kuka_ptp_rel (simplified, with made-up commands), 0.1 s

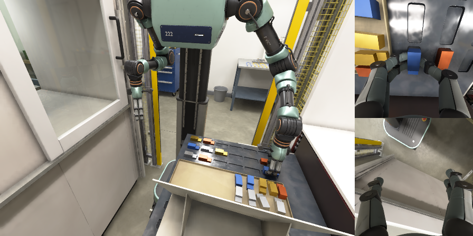R joints -40 -8 137 -6 -96 -37, 206 -222 193, 0 0 -100, 85 52 0, 126, tips 0 -75 146, 12 74 147, -12 74 147. L joints -27 40 88 40 -61 1, 247 469 44, 0 0 -100, -100 -3 0, 20, tips 0 18 145, 12 -18 147, -12 -18 146. Torso joints 923. Base. Camera 888 231 620, -82 -27 -51, -33 94 2

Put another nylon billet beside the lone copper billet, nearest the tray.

R: PTP_REL {A1 0.00, A2 -0.06, A3 0.00, A4 -0.05, A5 0.01, A6 -0.04}
L: PTP_REL {A1 0.46, A2 -0.59, A3 -0.77, A4 -0.34, A5 0.16, A6 -0.53}
L: GRIP(4.8)
